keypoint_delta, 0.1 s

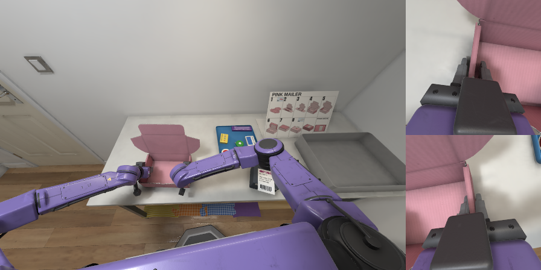R -70 690 330, 6 84 54, 100 -6 -3, 14. L -303 696 329, 0 85 53, 100 3 -5, 30. Base. Head -9 50. Camera 726, 0 77 64, 100 0 0

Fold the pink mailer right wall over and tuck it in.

R500504500506500500497500500 L500501500500499501500499501 B500500500
